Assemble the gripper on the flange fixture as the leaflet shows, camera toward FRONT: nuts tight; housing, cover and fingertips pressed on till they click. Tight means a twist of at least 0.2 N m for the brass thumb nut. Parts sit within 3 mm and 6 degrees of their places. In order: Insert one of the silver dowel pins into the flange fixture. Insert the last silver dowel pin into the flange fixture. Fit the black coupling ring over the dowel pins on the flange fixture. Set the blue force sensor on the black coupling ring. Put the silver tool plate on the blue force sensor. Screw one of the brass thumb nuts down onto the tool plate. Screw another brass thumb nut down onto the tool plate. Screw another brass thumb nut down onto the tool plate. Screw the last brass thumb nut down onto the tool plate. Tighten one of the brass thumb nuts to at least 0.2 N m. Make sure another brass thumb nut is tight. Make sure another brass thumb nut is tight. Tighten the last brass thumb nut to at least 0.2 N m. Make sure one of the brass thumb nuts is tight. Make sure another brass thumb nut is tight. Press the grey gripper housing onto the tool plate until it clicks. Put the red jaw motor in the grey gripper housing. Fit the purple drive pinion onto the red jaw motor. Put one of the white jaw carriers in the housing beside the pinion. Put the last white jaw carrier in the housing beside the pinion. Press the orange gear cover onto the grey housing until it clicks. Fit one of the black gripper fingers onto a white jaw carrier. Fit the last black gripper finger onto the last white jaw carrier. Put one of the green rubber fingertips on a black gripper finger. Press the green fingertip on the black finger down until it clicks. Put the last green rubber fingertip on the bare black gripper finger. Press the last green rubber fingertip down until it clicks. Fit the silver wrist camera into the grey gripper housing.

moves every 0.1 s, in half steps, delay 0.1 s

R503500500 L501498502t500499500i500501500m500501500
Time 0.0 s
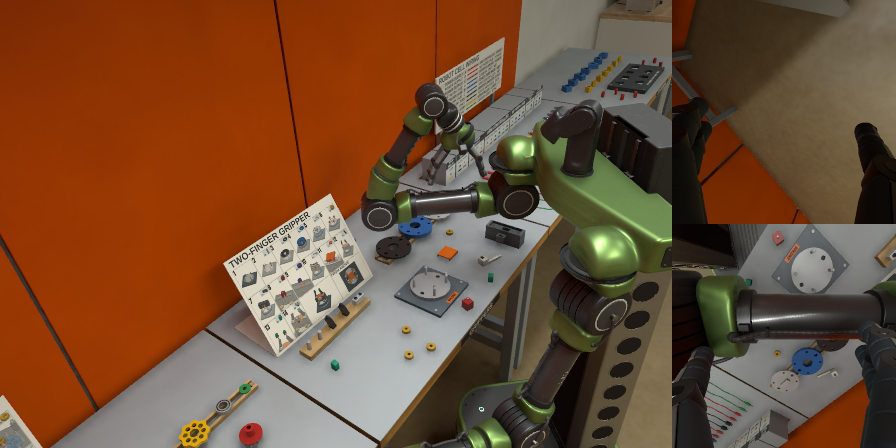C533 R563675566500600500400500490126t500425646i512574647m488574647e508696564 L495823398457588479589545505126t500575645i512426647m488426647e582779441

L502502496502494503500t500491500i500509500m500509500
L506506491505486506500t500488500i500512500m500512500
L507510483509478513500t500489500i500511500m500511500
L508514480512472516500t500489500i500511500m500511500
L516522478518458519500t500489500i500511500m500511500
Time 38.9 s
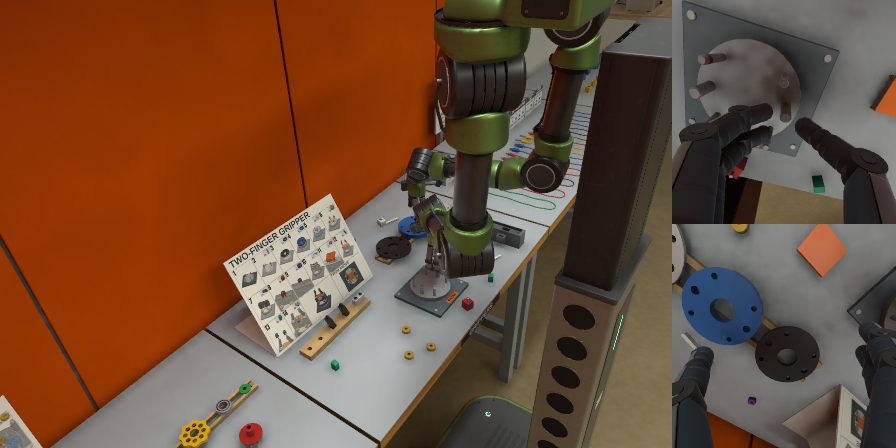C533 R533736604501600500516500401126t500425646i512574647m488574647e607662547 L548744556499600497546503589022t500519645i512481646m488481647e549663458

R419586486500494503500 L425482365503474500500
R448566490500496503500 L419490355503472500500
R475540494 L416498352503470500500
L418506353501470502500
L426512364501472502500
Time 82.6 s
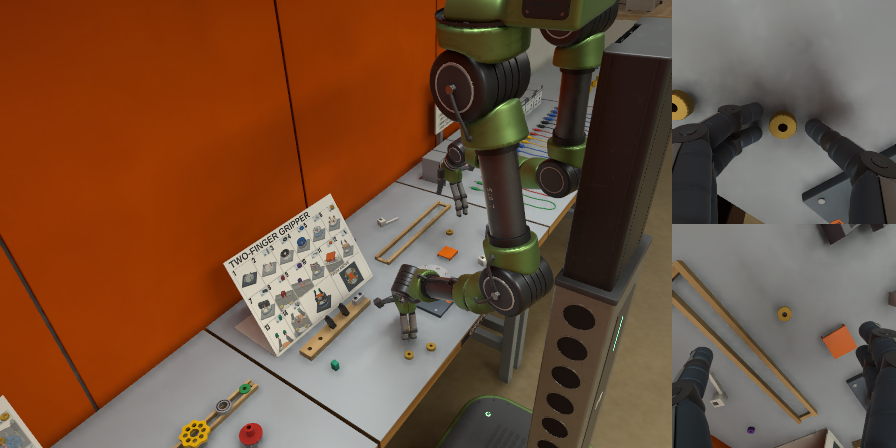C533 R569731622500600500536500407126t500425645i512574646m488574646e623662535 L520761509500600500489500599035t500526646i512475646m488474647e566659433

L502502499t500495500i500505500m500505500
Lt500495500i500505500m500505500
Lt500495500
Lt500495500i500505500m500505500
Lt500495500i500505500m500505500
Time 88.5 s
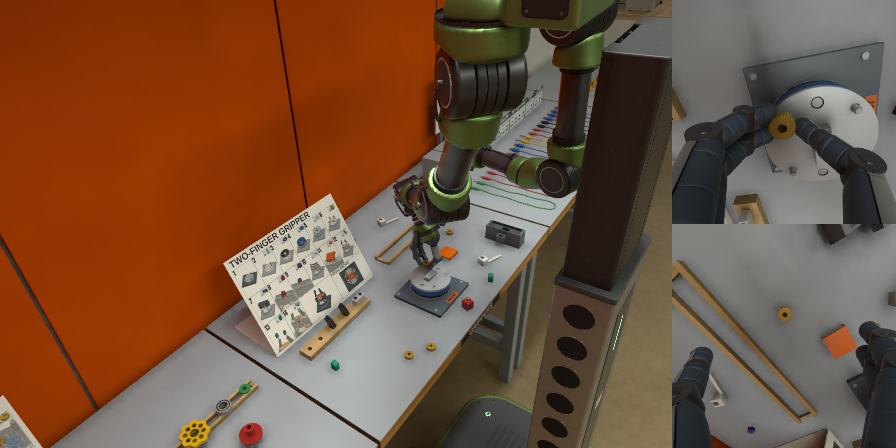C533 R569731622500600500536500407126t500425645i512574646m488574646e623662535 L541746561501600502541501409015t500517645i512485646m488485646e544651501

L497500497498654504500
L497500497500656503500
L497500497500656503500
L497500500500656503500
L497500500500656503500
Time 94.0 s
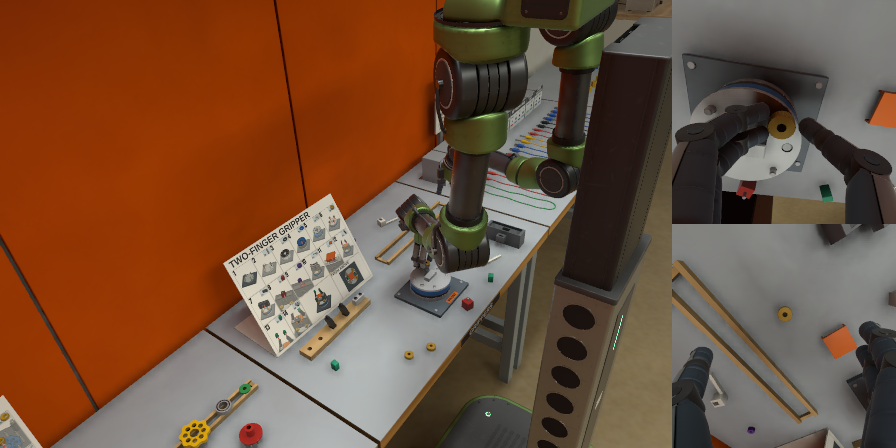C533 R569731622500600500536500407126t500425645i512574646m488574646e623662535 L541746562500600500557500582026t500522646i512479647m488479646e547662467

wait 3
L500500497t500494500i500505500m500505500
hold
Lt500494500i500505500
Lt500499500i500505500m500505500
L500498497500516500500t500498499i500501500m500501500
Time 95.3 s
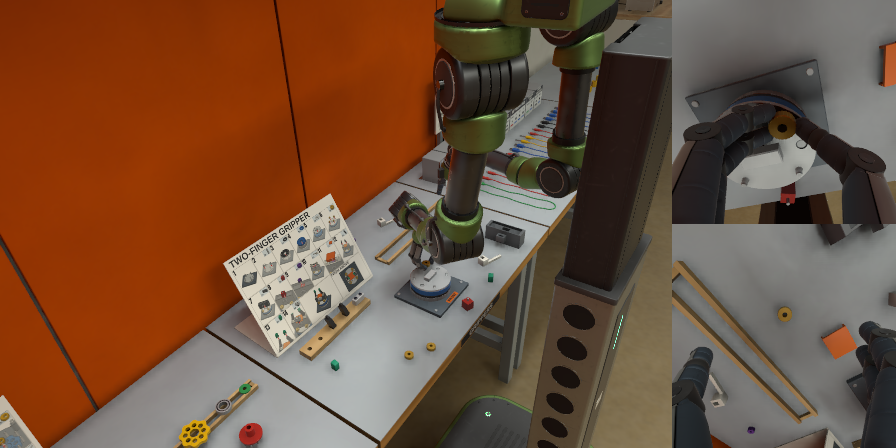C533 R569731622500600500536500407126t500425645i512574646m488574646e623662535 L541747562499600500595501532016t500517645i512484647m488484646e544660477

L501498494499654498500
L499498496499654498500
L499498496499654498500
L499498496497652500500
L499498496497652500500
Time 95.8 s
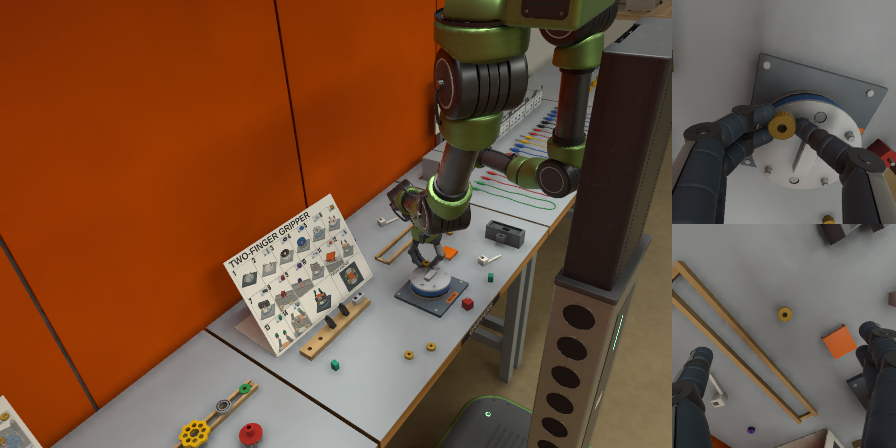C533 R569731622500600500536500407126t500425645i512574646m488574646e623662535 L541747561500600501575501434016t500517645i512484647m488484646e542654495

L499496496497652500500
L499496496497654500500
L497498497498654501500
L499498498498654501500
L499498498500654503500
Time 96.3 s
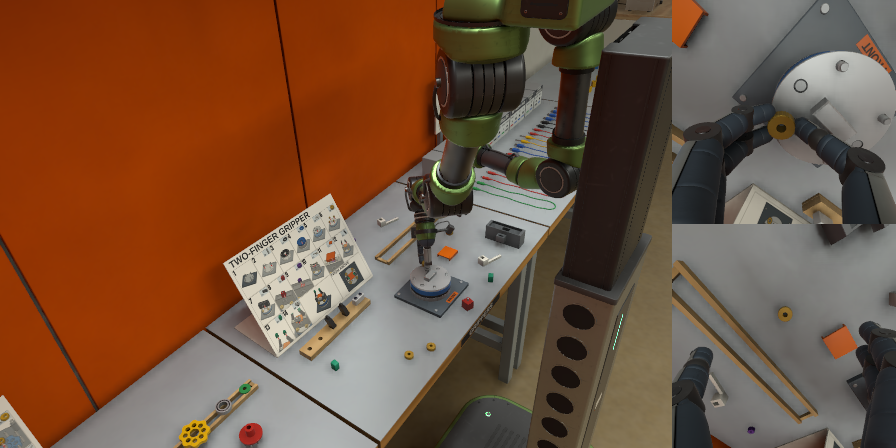C533 R569731622500600500536500407126t500425645i512574646m488574646e623662535 L541747561501600501481501402016t500516645i512484647m488484646e547651501

L499498498500654503500
L499498498500654503500
L499498498501654502500
L500498497501654502500
L500498497503654503500
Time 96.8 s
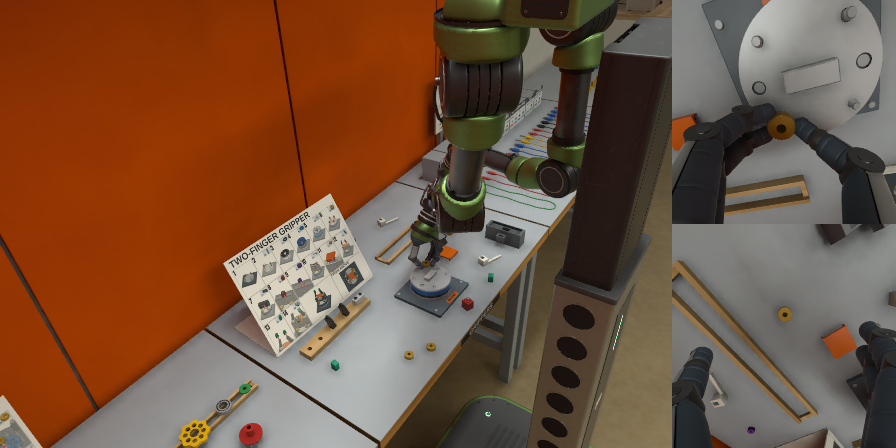C533 R569731622500600500536500407126t500425645i512574646m488574646e623662535 L540747562502600500406502467016t500516645i512484647m488484646e552657488

L502498499503654503500
L502498499503656503500
L502498499503656500500
L502498496503650500500
L502498496504636499500
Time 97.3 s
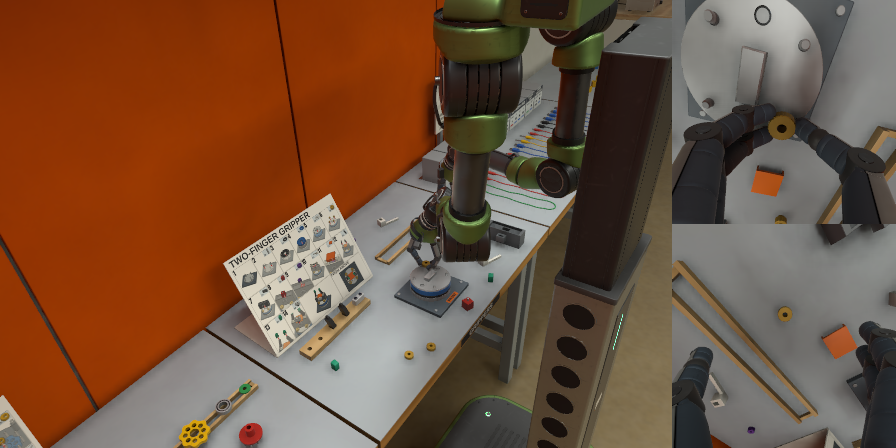C533 R569731622500600500536500407126t500425645i512574646m488574646e623662535 L541747562501600498424502566016t500517645i512484646m488484646e550662470

L502498496506620501500
L500498497506596501500
L500498497506562501500
hold
hold
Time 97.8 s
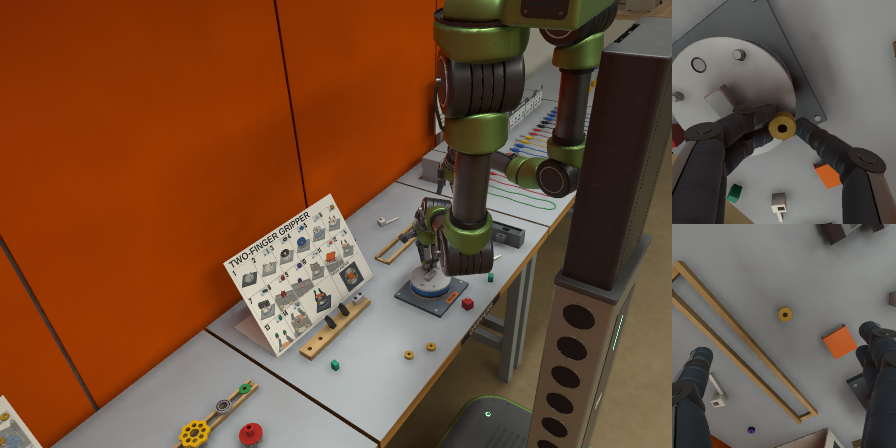C533 R569731622500600500536500407126t500425645i512574646m488574646e623662535 L541747562500600499475501597016t500517645i512485646m488484646e549662464

hold
hold
L500494497500496500500t500492498i500504499m500504499
L500490497500488500500t500497499i500502499m500502499
L499486496500460500500t500501500i500499500m500499500
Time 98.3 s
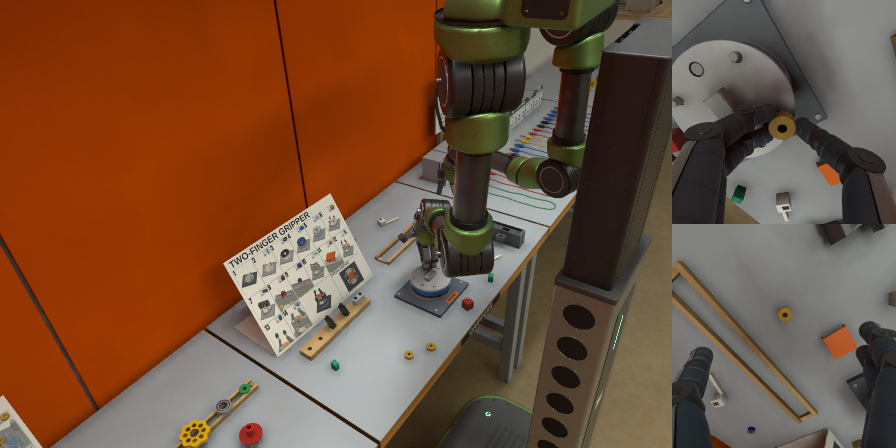C533 R569731622500600500536500407126t500425645i512574646m488574646e623662535 L541746562500600500475500597016t500518646i512485647m488484646e549662463

L499484496500428500500t500502500i500498500m500498500
L500484497501398502500t500502500i500496500m500497500
L499488498501376502500t500502499i500495500m500496500
L499494498501362502500t500502499m500497500
L498496501501352502500i500498500
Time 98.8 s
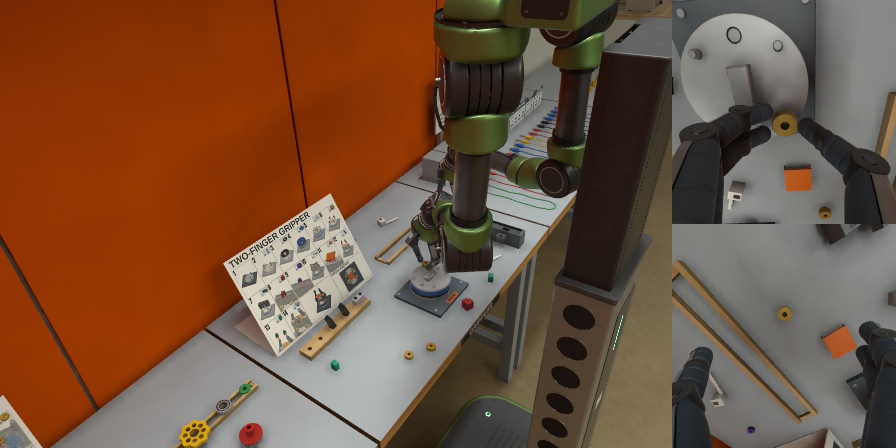C533 R569731622500600500536500407126t500425645i512574646m488574646e623662535 L541744561501600499421501562025t500522646i512480646m488480646e550662469

L500496500500350503500i500499500
L500496500500348503500i500499500
L500496497498348501500m500499500
L502498496498348501500
L502498496497348500500
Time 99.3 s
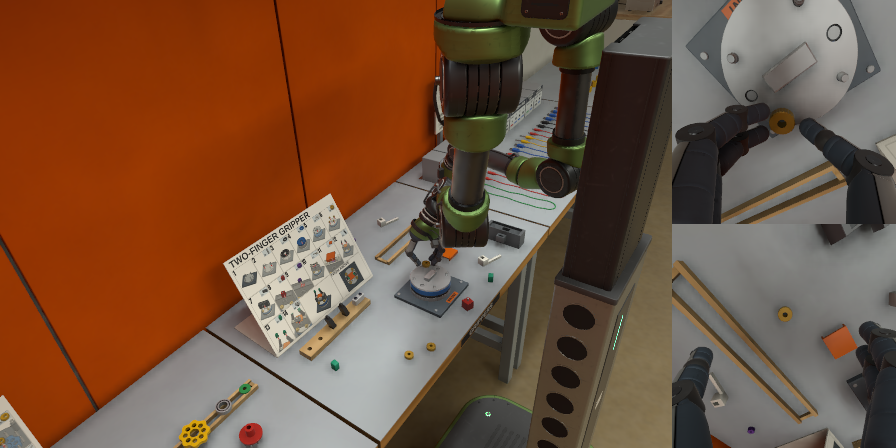C533 R569731622500600500536500407126t500425645i512574646m488574646e623662535 L541744561501600501407501463027t500523645i512479647m488479646e552658486

L502498496497348500500
L502496496497348500500
L502496496496348498500
L503496497497348497500
L503498497497348497500
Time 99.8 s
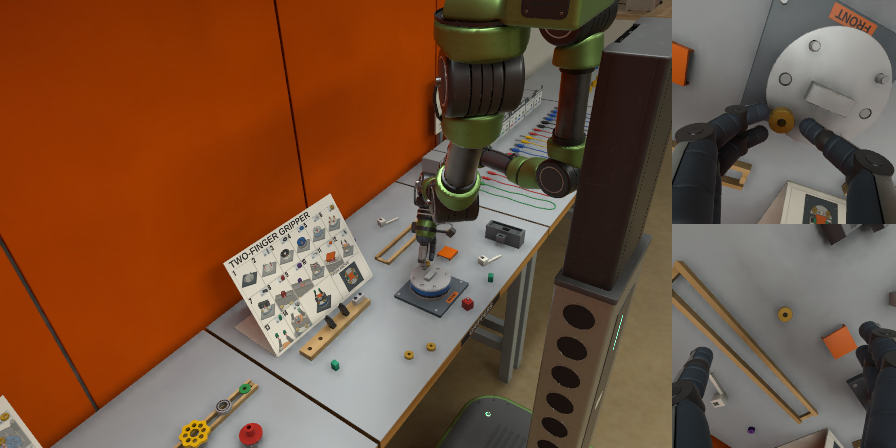C533 R569731622500600500536500407126t500425645i512574646m488574646e623662535 L541744561499600501485501401027t500523645i512479647m488479646e548652500

L503498497499348498500
L503498497500348497500
L503498497500348497500
L503498497500348497500
L502498499500348497500
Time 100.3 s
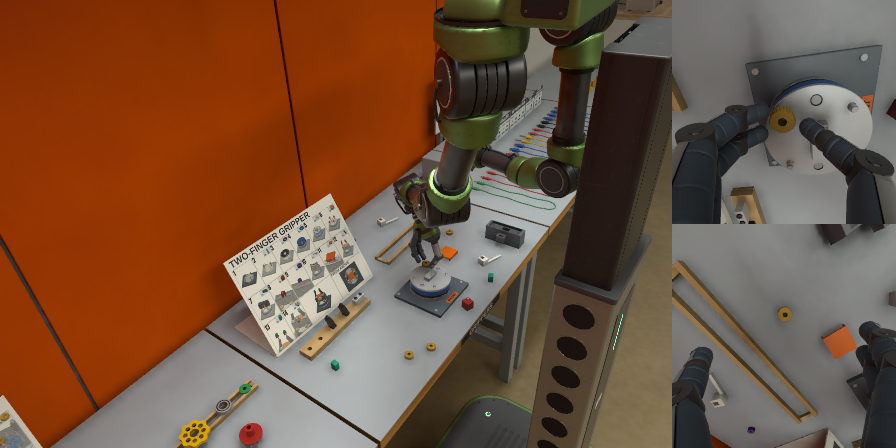C533 R569731622500600500536500407126t500425645i512574646m488574646e623662535 L541744561499600500577501437027t500523645i512479647m488479646e543654494

L502498499500348497500
L501500502502348499500
L501502502502348499500
L500506500503348500500
L500512500504348499500
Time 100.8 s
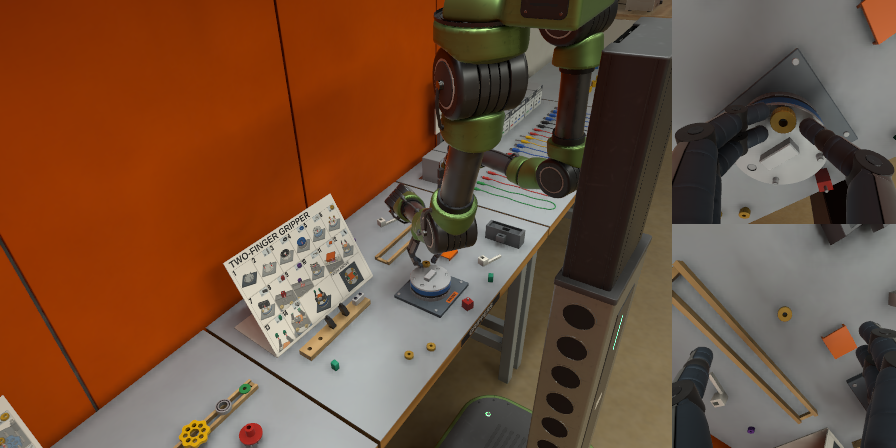C533 R569731622500600500536500407126t500425645i512574646m488574646e623662535 L541745562499600498594501534027t500523645i512479647m488479646e544660477

L500512500504366499500
L501508502506408501500
L501502502506452501500
hold
L500500500
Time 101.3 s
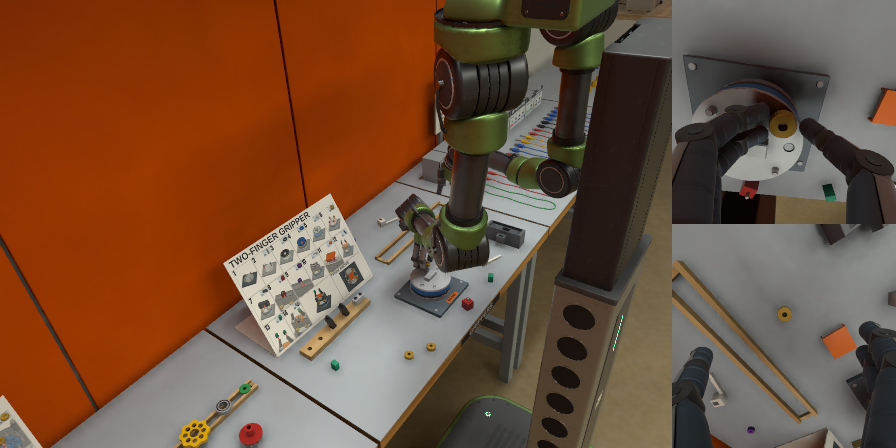C533 R569731622500600500536500407126t500425645i512574646m488574646e623662535 L541746562501600500557500582027t500523645i512479647m488479646e547662468

hold
Lt500498500i500502500m500502500
Lt500496500i500505500m500504500
Lt500496500m500504500
Lt500496500i500505500m500504500
Lt500496500i500505500m500504500
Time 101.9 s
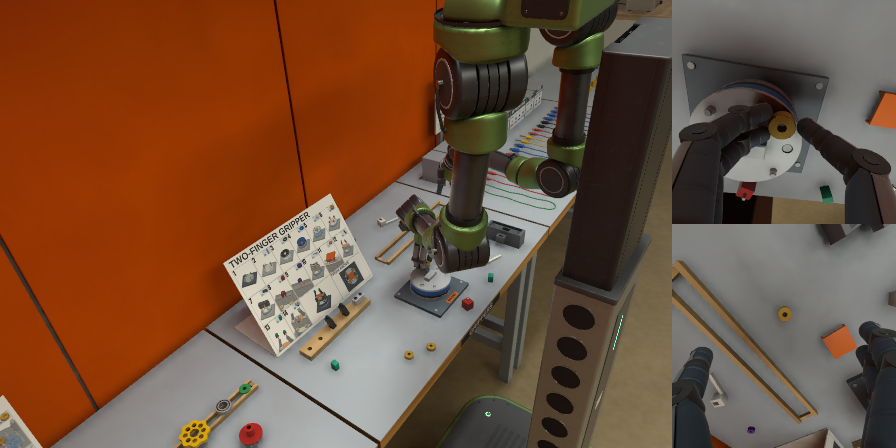C533 R569731622500600500536500407126t500425645i512574646m488574646e623662535 L541746562500600500557500582019t500519645i512483647m488482646e547662467

Lt500498500i500502500m500505500
Lm500501499
Lt500495498i500504498m500503498
Lt500493497i500506498m500505498
hold
L500498497500502500500t500493498i500506498m500506499
L502498496500536500500t500493498
L502500496500582500500m500506498
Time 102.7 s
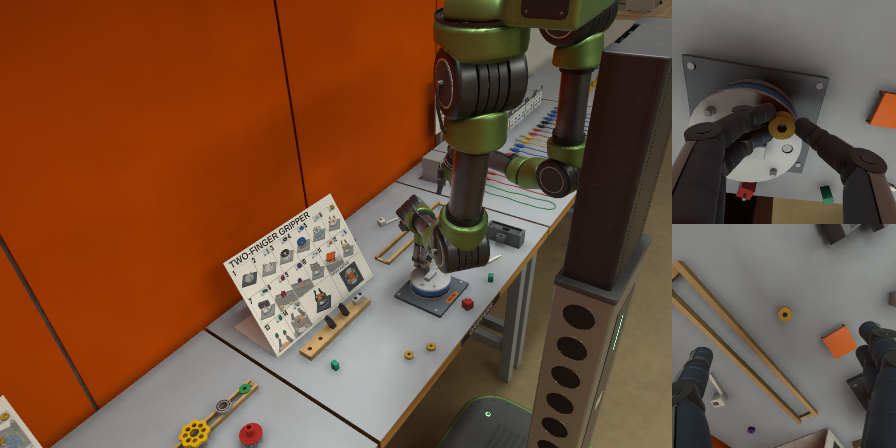C533 R569731622500600500536500407126t500425645i512574646m488574646e623662535 L541747562500600500560500580016t500518645i512484647m488484646e547662468

L502500496500622500500i500506498
L502500496500644500500t500491497i500506498
L502498496499650498500
L502498496499652498500t500492497
L502498496499652498500
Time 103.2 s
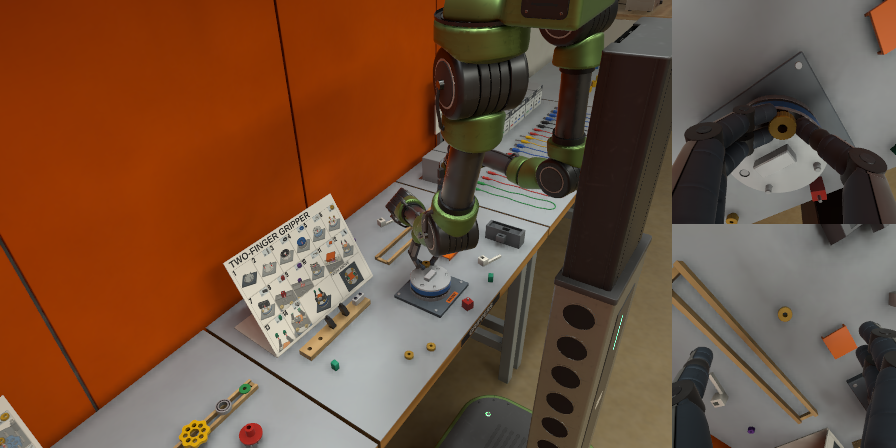C533 R569731622500600500536500407126t500425645i512574646m488574646e623662535 L541747562499600501600501501016t500517645i512485646m488484646e543658483

L501498494499652498500
L501498494499652498500
L499498496497652500500
L499498496497652500500
L499498496498652501500
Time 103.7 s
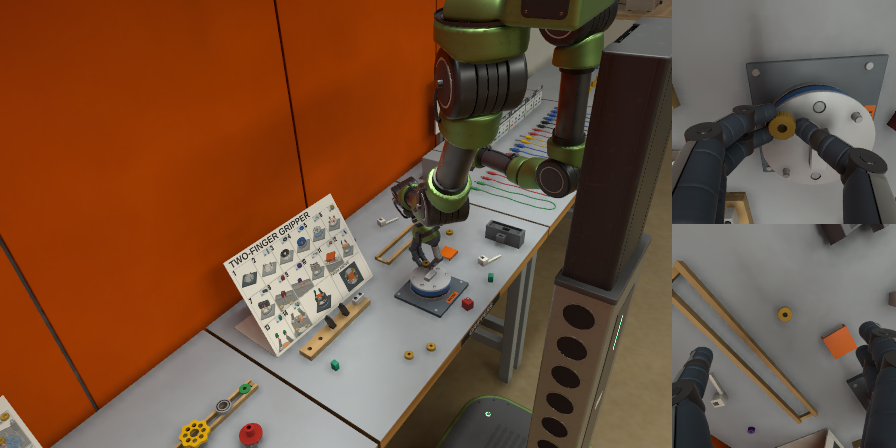C533 R569731622500600500536500407126t500425645i512574646m488574646e623662535 L541747561500600501551501414016t500517645i512485646m488484646e543651500

L499498496498652501500
L499498496498652501500
L499498496498652501500
L497500497498654501500
L497500497498654501500
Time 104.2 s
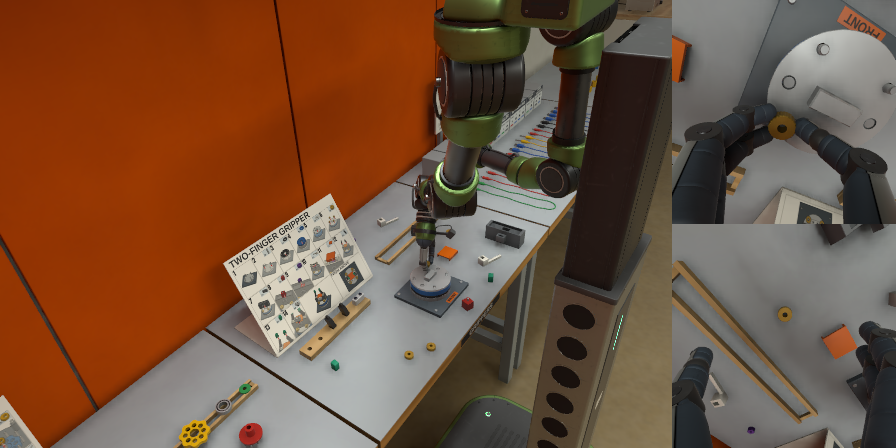C533 R569731622500600500536500407126t500425645i512574646m488574646e623662535 L541747561501600501451501413016t500517645i512485646m488484646e549652499

L499500498501654502500
L499498498501652502500
L499498498501652502500
L499500498501652502500
L502500499501652502500
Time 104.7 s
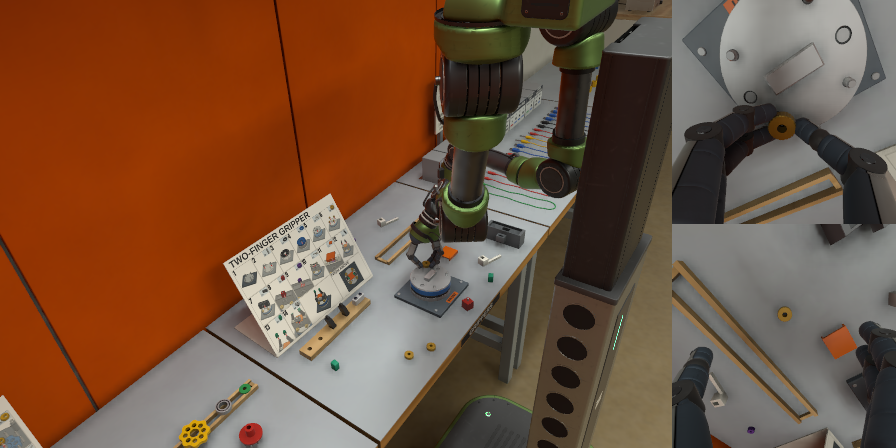C533 R569731622500600500536500407126t500425645i512574646m488574646e623662535 L541747562501600499400501499016t500517645i512485646m488484646e552659482

L502500499503654500500
L502500499503652500500
L502500499504642499500
L502500496504626499500
L502500499504610499500
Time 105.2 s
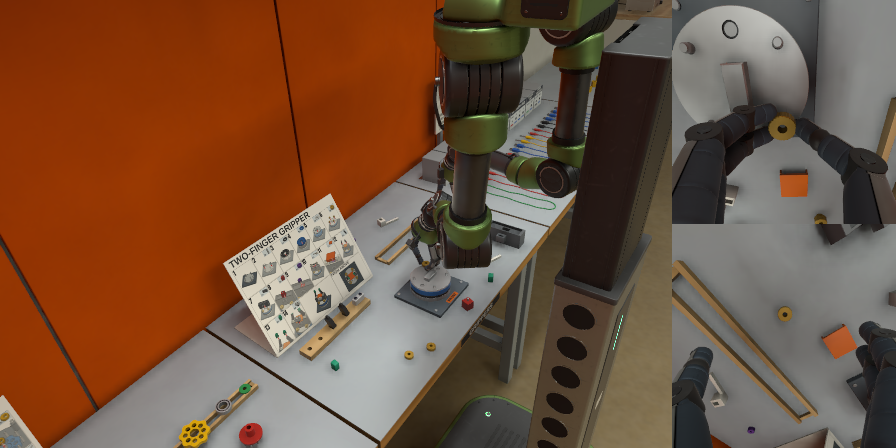C533 R569731622500600500536500407126t500425645i512574646m488574646e623662535 L541747562500600498445502584016t500518645i512485646m488484646e550662467

L502498499504578499500
hold
L500498497503518497500
hold
hold
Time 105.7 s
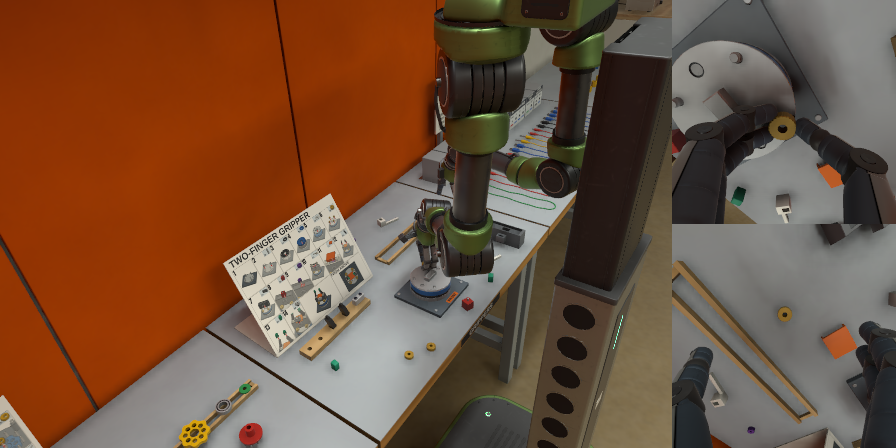C533 R569731622500600500536500407126t500425645i512574646m488574646e623662535 L541747562500600500477500597016t500518645i512485646m488484646e549662464

hold
hold
L500494497500496500500t500495499i500503499m500503499
L500490497500488500500t500499500i500501500m500501500
L500486497500458500500t500501500i500499500m500499500
L500484497500428500500t500502500i500497500m500497500
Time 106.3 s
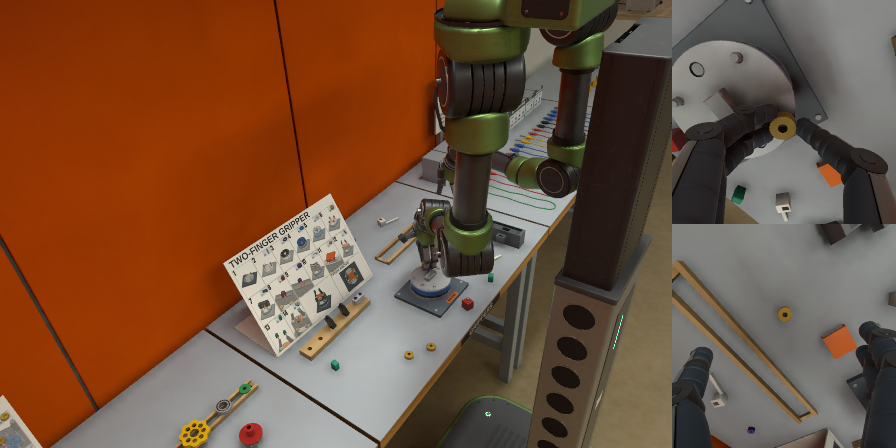C533 R569731622500600500536500407126t500425645i512574646m488574646e623662535 L541746562500600499474501596017t500519645i512485647m488484646e549662463

L500486497500398500500t500503500i500496500m500497500
L499490498501378502500m500497500
L499494498501362502500t500501499
L498496501503352503500i500497500
L500498500500348503500m500499500
